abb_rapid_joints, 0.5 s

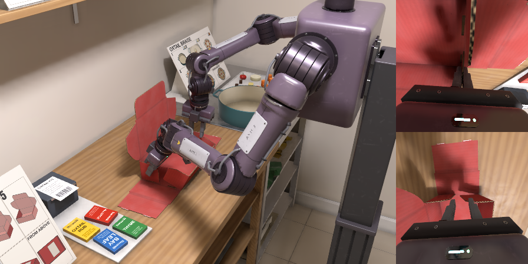R joints 73 24 -98 79 -74 -21 50, 512 -120 99, 11 -10 -99, -99 -9 -10, 31. L joints 19 20 -39 83 -21 -62 62, 565 119 46, 46 1 -89, -3 100 0, 2. Torso joints 909. Base. Camera -135 1123 885, 40 -78 -49, -88 -47 2
T_ROB_R: MoveAbsJ [73.5,23.9,-97.9,79.4,-73.8,-20.9,49.9], vmax, fine, tool0;
T_ROB_R: g_MoveTo 31.1;
T_ROB_L: MoveAbsJ [18.9,20.5,-38.6,83.0,-20.6,-62.1,62.1], vmax, fine, tool0;
T_ROB_L: g_MoveTo 2.2;
Set_torso [909.0];
Set_base [0.0,0.0,0.0];

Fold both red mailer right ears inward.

T_ROB_R: MoveAbsJ [72.7,14.5,-98.4,58.8,-74.0,-12.7,40.2], vmax, fine, tool0;
T_ROB_R: g_MoveTo 31.5;
T_ROB_L: MoveAbsJ [19.0,20.2,-38.6,82.3,-20.9,-62.0,61.9], vmax, fine, tool0;
T_ROB_L: g_MoveTo 0.0;
Set_base [0.0,0.1,0.0];
